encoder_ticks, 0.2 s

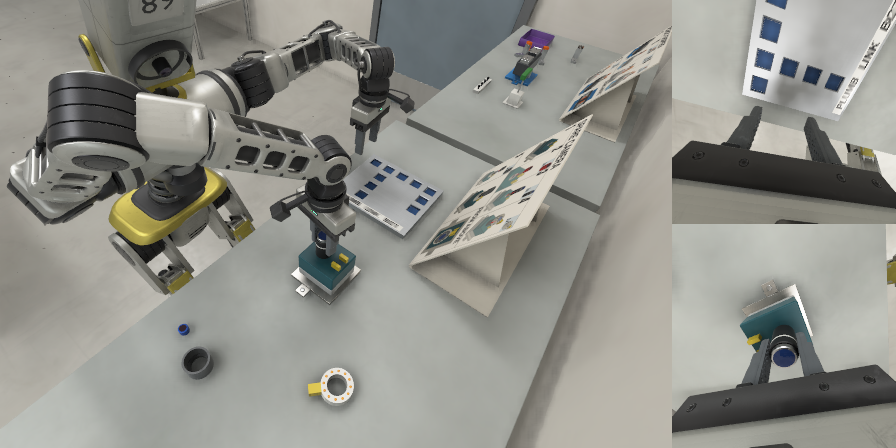R joints 134 -4 -129 91 -37 60 167, 397 40 107, 0 1 -100, -97 24 0, 33. L joints 112 92 -95 128 -81 103 -143, 293 368 107, 0 0 -100, 0 -100 0, 58. Torso joints 343. Base. Camera 637 -310 665, -34 55 -76, 82 57 5
3576,2004,583,3081,1624,2731,3949,33,3317,3099,962,3506,1131,3221,419,58,343,0,0,2048

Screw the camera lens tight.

3576,2004,583,3081,1624,2731,3949,57,3317,3099,962,3506,1131,3221,419,58,343,0,0,2048
